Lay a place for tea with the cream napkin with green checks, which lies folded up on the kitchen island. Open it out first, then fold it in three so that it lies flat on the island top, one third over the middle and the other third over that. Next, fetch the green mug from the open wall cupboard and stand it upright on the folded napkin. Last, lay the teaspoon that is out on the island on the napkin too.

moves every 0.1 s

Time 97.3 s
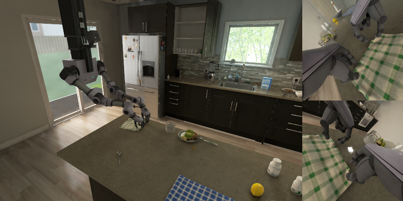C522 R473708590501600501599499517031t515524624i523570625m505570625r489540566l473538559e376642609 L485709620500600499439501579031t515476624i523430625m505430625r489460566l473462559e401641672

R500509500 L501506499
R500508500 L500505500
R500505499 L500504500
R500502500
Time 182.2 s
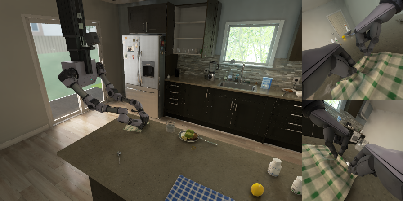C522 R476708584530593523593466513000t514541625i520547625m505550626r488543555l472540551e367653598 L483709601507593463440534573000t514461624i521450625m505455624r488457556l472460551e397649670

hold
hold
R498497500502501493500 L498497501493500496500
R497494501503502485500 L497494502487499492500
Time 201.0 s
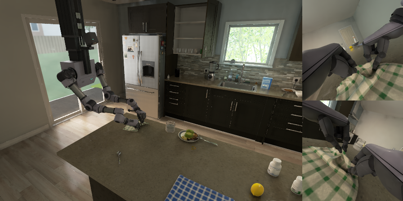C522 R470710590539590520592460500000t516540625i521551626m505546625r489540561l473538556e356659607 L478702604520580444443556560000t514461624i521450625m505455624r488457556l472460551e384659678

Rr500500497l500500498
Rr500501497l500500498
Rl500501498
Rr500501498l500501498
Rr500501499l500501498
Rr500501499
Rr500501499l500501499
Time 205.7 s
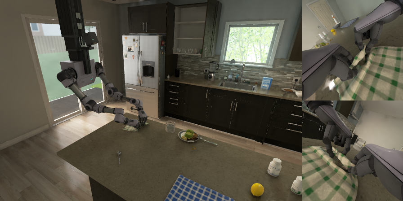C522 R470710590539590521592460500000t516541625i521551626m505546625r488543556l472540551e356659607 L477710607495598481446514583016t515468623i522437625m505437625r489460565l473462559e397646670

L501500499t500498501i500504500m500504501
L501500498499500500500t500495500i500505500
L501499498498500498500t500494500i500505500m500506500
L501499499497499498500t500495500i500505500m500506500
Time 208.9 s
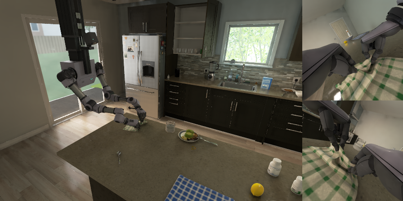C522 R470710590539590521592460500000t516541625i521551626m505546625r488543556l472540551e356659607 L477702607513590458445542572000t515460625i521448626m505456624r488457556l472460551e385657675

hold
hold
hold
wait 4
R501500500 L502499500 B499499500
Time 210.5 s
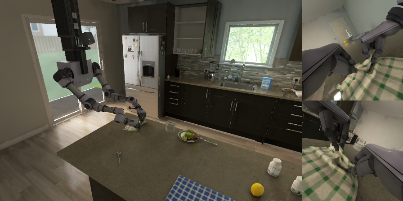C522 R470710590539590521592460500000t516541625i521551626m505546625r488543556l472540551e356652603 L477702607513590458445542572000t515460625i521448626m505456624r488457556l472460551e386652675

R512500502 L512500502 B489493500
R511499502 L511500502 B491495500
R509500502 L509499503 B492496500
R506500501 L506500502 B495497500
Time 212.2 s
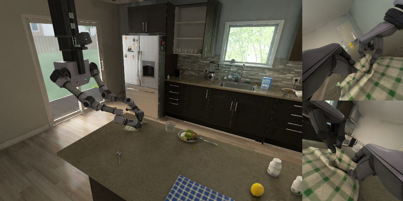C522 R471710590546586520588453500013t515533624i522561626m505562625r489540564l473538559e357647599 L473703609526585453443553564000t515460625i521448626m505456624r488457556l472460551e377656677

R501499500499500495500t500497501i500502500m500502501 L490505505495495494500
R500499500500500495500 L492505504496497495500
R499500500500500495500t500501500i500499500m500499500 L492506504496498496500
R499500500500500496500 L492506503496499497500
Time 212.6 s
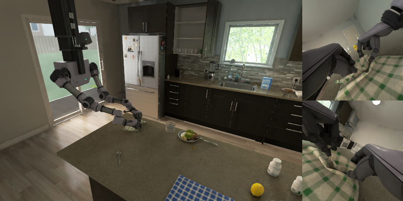C522 R471710590552583519585447500015t515532625i522562626m505562625r489540566l473538560e355648599 L469705610534580450444560557000t515460625i521448626m505456624r488457556l472460551e369661679

R499500500500500496500 L491507503496499497500
R500499500500500495500 L492506503496499496500
R499500500500500495500 L493506503496499497500
R498501500500500495500 L495504503497500498500
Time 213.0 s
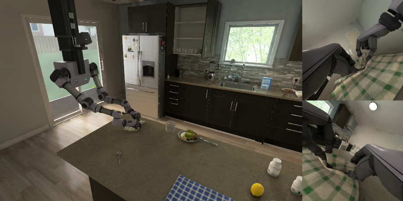C522 R471709590558579519581441500014t515532624i522562625m505562625r489540566l473538560e354649597 L466707611538575446446566553000t515460625i521448626m505456624r488457556l472460551e366663682

R499500500 L497503502498500499500
R499500500501500498500
hold
R500500500500500500500
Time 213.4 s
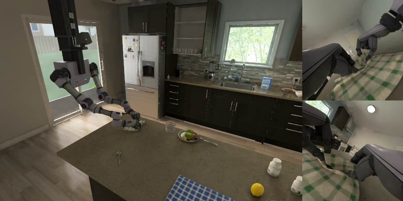C522 R470709590560578520579439500014t515532624i522562625m505562625r489540566l473538560e353650596 L466708612539574445447566552000t515460625i521448626m505456624r488457556l472460551e365664683

hold
hold
hold
hold
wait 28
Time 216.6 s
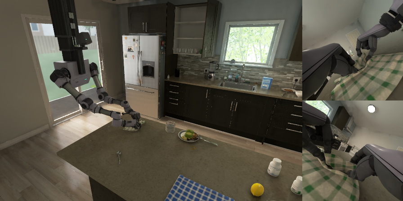C522 R470709590560578519579439500014t515532624i522562625m505562625r489540566l473538560e353650596 L466708612538574445447566552000t515460625i521448626m505456624r488457556l472460551e365664683

hold
hold
hold
hold
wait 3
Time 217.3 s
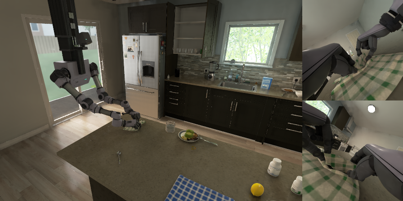C522 R470709590560578519579439500014t515532624i522562625m505562625r489540566l473538560e353650596 L466708612538574445447566552000t515460625i521448626m505456624r488457556l472460551e365664683

hold
hold
hold
hold
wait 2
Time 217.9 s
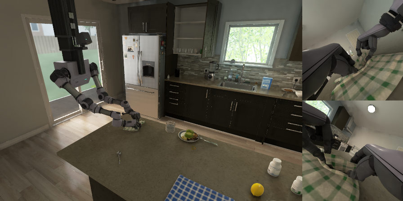C522 R470709590560578519579439500014t515532624i522562625m505562625r489540566l473538560e353650596 L466708612538574445447566552000t515460625i521448626m505456624r488457556l472460551e365664683

hold
hold
hold
hold
hold
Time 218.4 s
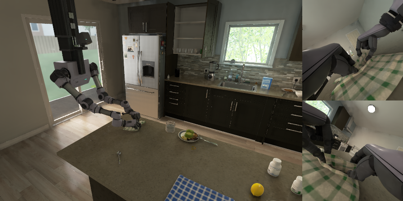C522 R470709590560578519579439500014t515532624i522562625m505562625r489540566l473538560e353650596 L466708612538574445447566552000t515460625i521448626m505456624r488457556l472460551e365664683

hold
hold
hold
hold
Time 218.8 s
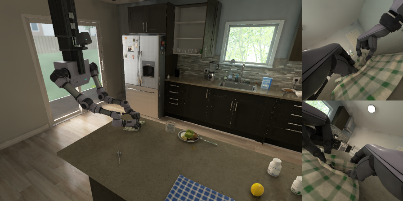C522 R470709590560578519579439500014t515532624i522562625m505562625r489540566l473538560e353650596 L466708612538574445447566552000t515460625i521448626m505456624r488457556l472460551e365664683

hold
hold
hold
hold
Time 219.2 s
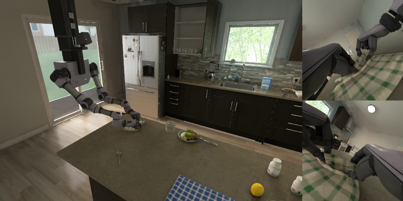C522 R470709590560578519579439500014t515532624i522562625m505562625r489540566l473538560e353650596 L466708612538574445447566552000t515460625i521448626m505456624r488457556l472460551e365664683

hold
hold
hold
hold
hold
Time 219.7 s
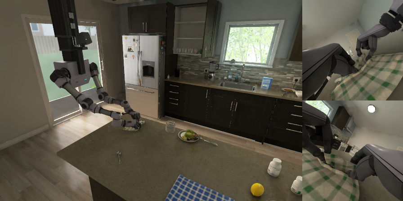C522 R470709590560578519579439500014t515532624i522562625m505562625r489540566l473538560e353650596 L466708612538574445447566552000t515460625i521449626m505456624r488457556l472460551e365664683

hold
hold
hold
hold
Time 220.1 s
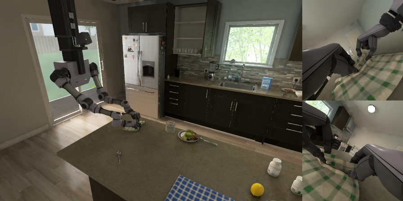C522 R470709590560578519579439500014t515532624i522562625m505562625r489540566l473538560e353650596 L466708612538574445447566552000t515460625i521449626m505456624r488457556l472460551e365664683

hold
hold
hold
hold
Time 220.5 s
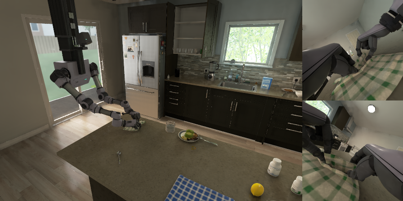C522 R470709590560578519579439500014t515532624i522562625m505562625r489540566l473538560e353650596 L466708612538574445447566552000t515460625i521449626m505456624r488457556l472460551e365664683

hold
hold
hold
hold
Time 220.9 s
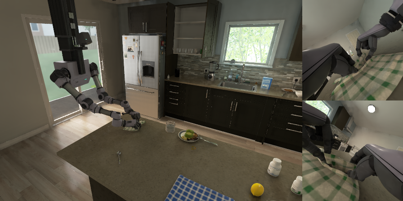C522 R470709590560578519579439500014t515532624i522562625m505562625r489540566l473538560e353650596 L466708612538574445447566552000t515460625i521449626m505455624r488457556l472460551e365664683

hold
hold
hold
hold
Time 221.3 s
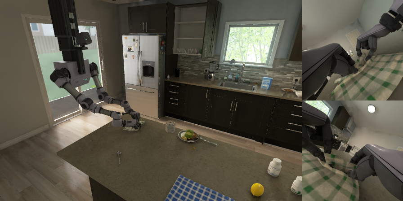C522 R470709590560578519579439500014t515532624i522562625m505562625r489540566l473538560e353650596 L466708612538574445447566552000t515460625i521449626m505455624r488457556l472460551e365664683

hold
hold
hold
hold
hold
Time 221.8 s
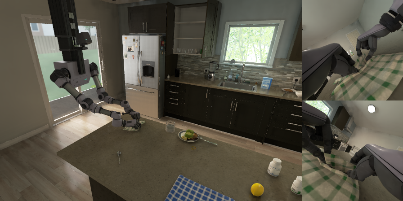C522 R470709590560578519579439500014t515532624i522562625m505562625r489540566l473538560e353650596 L466708612538574445447566552000t515460625i521449626m505455624r488457556l472460551e365664683

hold
hold
hold
hold
hold
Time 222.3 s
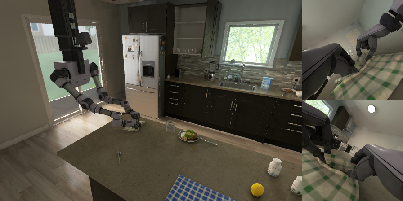C522 R470709590560578519579439500014t515532624i522562625m505562625r489540566l473538560e353650596 L466708612538574445447566552000t514460625i521449626m505455624r488457556l472460551e365664683

hold
hold
hold
hold
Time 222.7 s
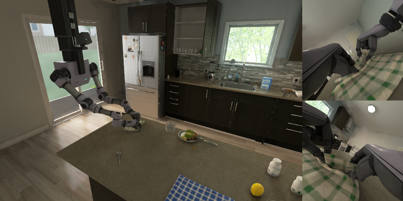C522 R470709590560578519579439500014t515532624i522562625m505562625r489540566l473538560e353650596 L466708612538574445447566552000t514460625i521449626m505455624r488457556l472460551e365664683

hold
hold
hold
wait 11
R500500499499499504500
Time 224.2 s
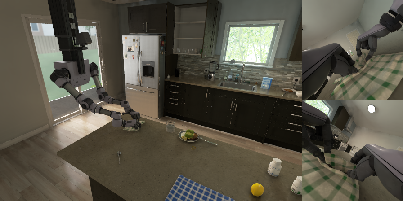C522 R470710590559578519580440500014t515532624i522562625m505562625r489540566l473538560e353650596 L466708612538574445447566552000t514460625i521449626m505455624r488457556l472460551e365664683

R500500499498497509500
R501499498498496513500
R500500497497496516500
R499499497496497516500
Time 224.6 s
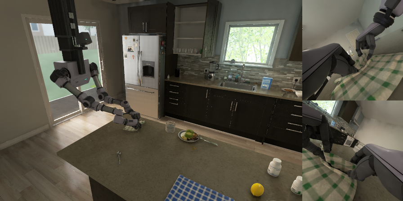C522 R470710589542589519590457507014t515532624i522562625m505562625r489540566l473538560e357646598 L466708612539574445447566552000t514460625i521449626m505455624r488457556l472460551e365664683

R497499499496497516500
R494498501496497515500
R492498502495498513500
R491498502495499512500
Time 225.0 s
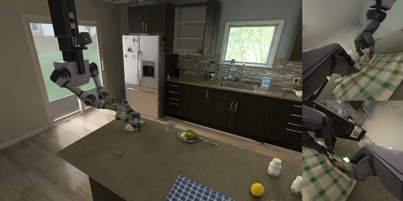C522 R466709589522596515596476512014t515532624i522562625m505562625r489540566l473538560e360643600 L466708612538574445447566552000t514460625i521449626m505455624r488457556l472460551e365664683

R491499502496499511500
R491499502498498508500
R490500502499498504500
R489501503499498503500
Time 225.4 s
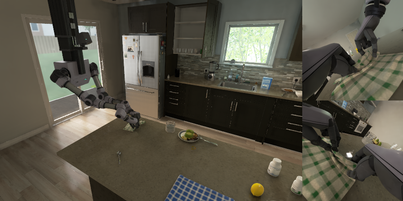C522 R461709590512599512598486515014t515532624i522562625m505562625r489540566l473538560e359644603 L466708612538574445447566552000t514460625i521449626m505455624r488457556l472460551e365664683

R490501503500498502500
R490501502500498502500
R490501501500498502500
R494500501
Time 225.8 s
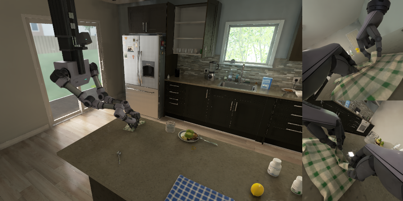C522 R458710591509599512598489517014t515532624i522562625m505562625r489540566l473538560e356648604 L466708612538574445447566552000t514460625i521449626m505455624r488457556l472460551e365664683

hold
hold
hold
hold
hold
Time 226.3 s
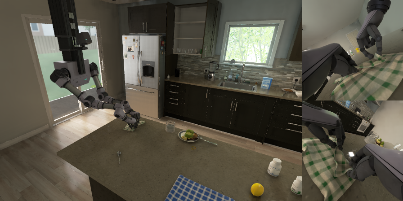C522 R457709591509599513598489518014t515532624i522562625m505562625r489540566l473538560e356648604 L466708612538574445447566552000t514460625i521449626m505455624r488457556l472460551e365664683

R500500500
hold
hold
hold
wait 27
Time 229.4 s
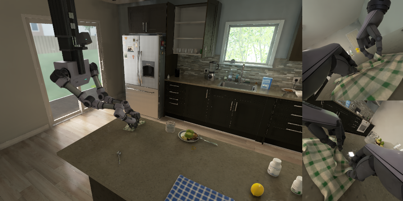C522 R457709591509599513598489518014t515532624i522562625m505562625r489540566l473538560e356648604 L466708612538574445447566552000t514460625i521450626m505455624r488457556l472460551e365664683

hold
Lt505467484
hold
hold
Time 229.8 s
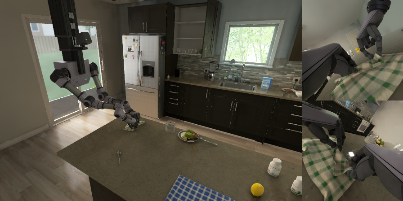C522 R457709591509599513598489518014t515532624i522562625m505562625r489540566l473538560e356648604 L466708612538574445447566552000t514460625i521450626m505455624r488457556l472460551e365664683

hold
hold
hold
hold
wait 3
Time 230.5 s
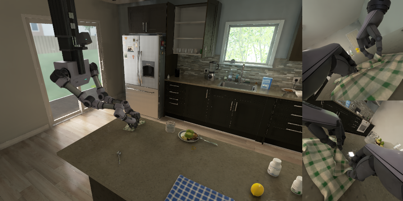C522 R457709591509599513598489518014t515532624i522562625m505562625r489540566l473538560e356648604 L466708612538574445447566552000t514459625i521450626m505455624r488457556l472460551e365664683

hold
hold
hold
hold
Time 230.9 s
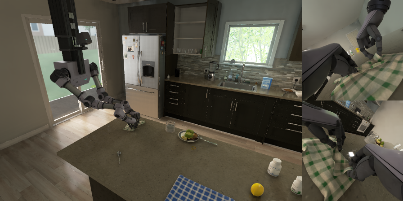C522 R457709591509599513598489518014t515532624i522562625m505562625r489540566l473538560e356648604 L466708612538574445447566552000t514459625i521450625m505455624r488457556l472460551e365664683

hold
hold
hold
hold
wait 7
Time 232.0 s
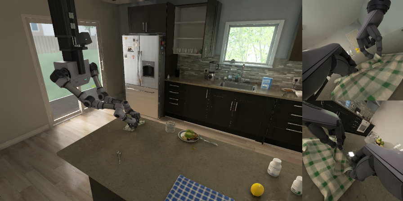C522 R457709591509599513598489518014t515532624i522562625m505562625r489540566l473538560e356648604 L466708612538574445447566552000t514459625i521449626m505455624r488457556l472460551e365664683

R501498498t500498500i500502500m500502500 L501499500t505469485i499517493m500511493
R501496497t500494500i501505500m500506500 L502499499t503481492i499507497m500501497r500502503l500501502
R501493496500500498500t500491500i501509500m500509500 L500498499t501504498i501490500m500488501r500503506l500501504
R500491496500501496500t500491500i501509500m500508500 L498497500t501518499i502482500m500476501r500503510l501503506
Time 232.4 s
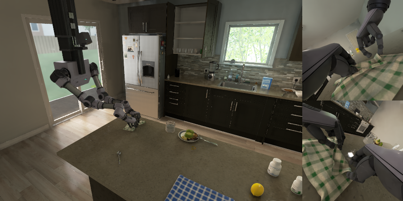C522 R458707589511599512598487517028t515525624i522569625m505569625r489540566l473538560e355648604 L466707612539574445447567553000t515459623i521445626m505448624r489459560l473461554e365664683

R499490497501501494500m500505500 L496497500t500523500i502480499m500478501r500502507l501502506
R500488497502501492500i500502500 L496497500m500483501r500500504
R501487497502501490500 L496497499t500507500m500493500
R500487497502501489500 L496498500t500501500i500499500m500498500
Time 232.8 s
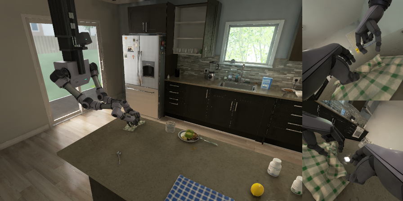C522 R458702588523596514596475515036t515521624i523572625m505572625r489540566l473538560e351652605 L464706611538574445447566552038t515480624i523427625m505427625r489460566l473463559e363664682

R499489498502501489500 L496497500
R499491499502501489500 L497497500
R500494499502501489500 L497497500
R500496499502501490500 L497496500
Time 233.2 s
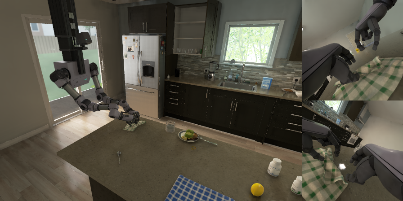C522 R458698588537592516591461513036t515521624i523572625m505572625r489540566l473538560e345657606 L463705612538574445447566552037t515479624i523428625m505427625r489460566l473463559e361665682

R499497500502501491500 L498494501501502501500
R499498500502501491500 L501491502502504504500
R499500500502501491500 L503487504504504505500
R499500500502501493500 L503485505506502505500
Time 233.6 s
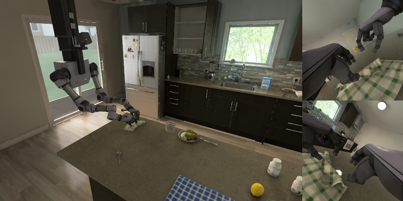C522 R459697588550585518585448510036t515521624i523572625m505572625r489540566l473538560e341660605 L463700613532578447446561558037t515479624i523428625m505427625r489460566l473463559e361665681

R499500500501500495500 L503485505506501505500
R500501500501500497500 L503488505504500504500
L503492504
L500498501501500500500
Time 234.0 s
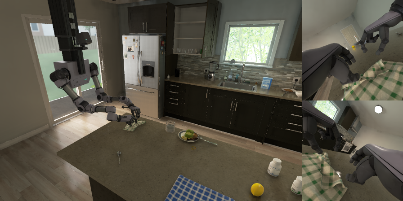C522 R459697588553582519583445510036t515521624i523572625m505572625r489540566l473538560e339661605 L464696615528582451443556561037t515479624i523428625m505427625r489460566l473463559e362664680

L500500500
hold
hold
hold
B496501502
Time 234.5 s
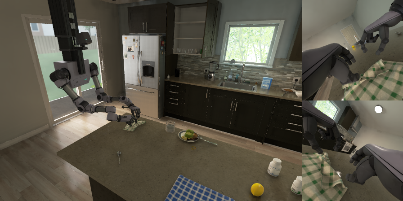C522 R459697588553583519583445510036t515521624i523572625m505572625r489540566l473538560e339661605 L464696615528582451444556561037t515479624i523428625m505427625r489460566l473463559e362664680

B486503508
B475504514
R497502502500500500500 B473504516
B483503510
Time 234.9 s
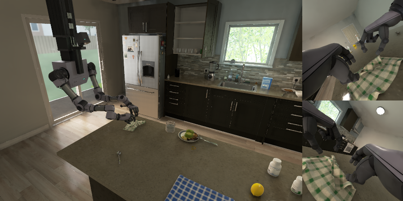C522 R453698598552583521582445512036t515521624i523572625m505572625r489540566l473538560e334661610 L458696625530583452442555559037t515479624i523428625m505427625r489460566l473463559e354664686

R502498498
hold
hold
hold
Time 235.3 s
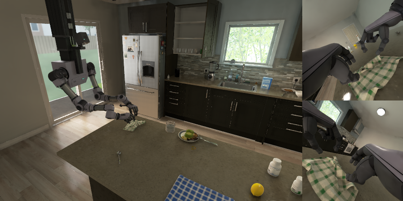C522 R453697599553582521582444513036t515521624i523572625m505572625r489540566l473538560e333661611 L457696626530582452441556559037t515479624i523428625m505427625r489460566l473463559e353664687

hold
hold
hold
hold
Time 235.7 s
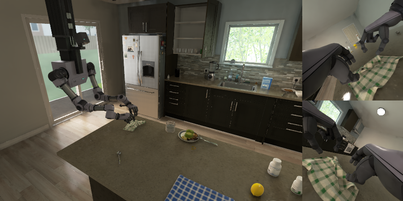C522 R453697599553582521582444513036t515521624i523572625m505572625r489540566l473538560e333661611 L457696626530582452441556559037t515479624i523428625m505427625r489460566l473463559e353664687

hold
B500501499
R499500499 B501503499
R498500499 B501505498
R498500499500499500500 B502506497
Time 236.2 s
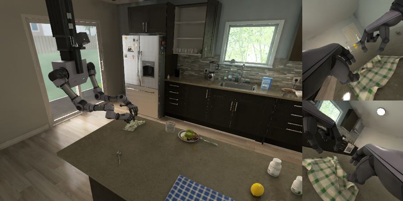C522 R453697599553582521582444513036t515521624i523572625m505572625r489540566l473538560e333661612 L458696626530582452442556559037t515479624i523428625m505427625r489460566l473463559e354664688

R498500498 B502507496
R498500496500499500500 B502509495
R497500497500499500500 B503511494
R496500497500499500500 B503512494
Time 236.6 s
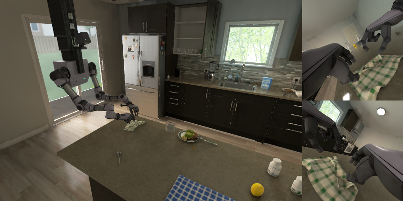C522 R453697599553583521582444513036t515521624i523572625m505572625r489540566l473538560e334661613 L459696627529582452442556560037t515479624i523428625m505427625r489460566l473463559e356664690

R496500496500498500500 B503513494
R495500496 B504514493
R495501496500498500500 B504514492
R496500496 B504515492
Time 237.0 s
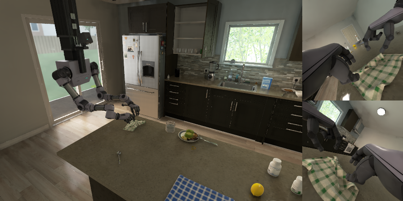C522 R453697599553582521582444513036t515521624i523572625m505572625r489540566l473538560e335662616 L462696629528582451444556561037t515479624i523428625m505427625r489460566l473463559e360664694

R495500495500498500500 B504516492
R495500496 B504516492
R495500495500498500500 B504516492
R495500495 B504516492
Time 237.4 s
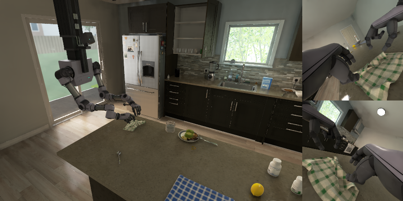C522 R453697599553582521582444513036t515521624i523572625m505572625r489540566l473538560e336663619 L465696631527582450445556562037t515479624i523428625m505427625r489460566l473463559e365664699

R495500495500498500500 B504516492
R495500496 B504515492
R496500496500499500500 B504514492
R496500496500498500500 B504514493
